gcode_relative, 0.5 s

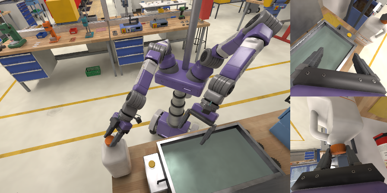R 760 -75 271, 70 -24 -67, 32 95 0, 46. L 575 233 321, 60 -16 -78, -26 -97 0, 94. Camera 903 242 826, -58 -41 -70, -53 85 -6

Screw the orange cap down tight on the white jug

T1 G91 G1 X-0.5 Y0.8 Z1.3 A0.0 B-0.2 C-6.6 S66.3
T2 G91 G1 X0.0 Y0.1 Z0.0
